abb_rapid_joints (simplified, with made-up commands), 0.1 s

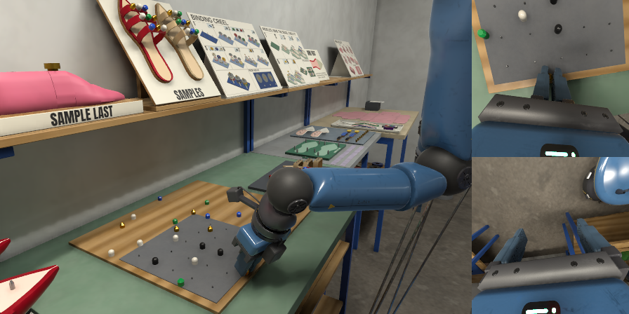R joints 86 0 70 0 -70 -86, 102 -539 680, 0 0 -100, 0 100 0, 94. L joints 49 -11 107 26 -85 113, 370 401 847, 45 -14 -88, -31 -95 0, 12. Torso joints 745. Base. Camera 82 894 1243, 51 -81 -28, -85 -53 0
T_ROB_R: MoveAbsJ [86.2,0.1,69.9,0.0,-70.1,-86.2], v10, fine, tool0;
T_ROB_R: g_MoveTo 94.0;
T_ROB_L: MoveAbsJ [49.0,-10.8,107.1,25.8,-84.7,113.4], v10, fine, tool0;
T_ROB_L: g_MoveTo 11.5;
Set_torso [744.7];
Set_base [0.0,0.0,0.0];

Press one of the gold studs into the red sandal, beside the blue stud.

T_ROB_R: MoveAbsJ [86.2,0.1,69.9,0.0,-70.0,-86.2], v10, fine, tool0;
T_ROB_L: MoveAbsJ [48.4,-11.0,108.1,25.6,-85.2,114.3], v40, fine, tool0;
T_ROB_L: g_MoveTo 0.0;
Set_base [0.0,0.1,0.0];
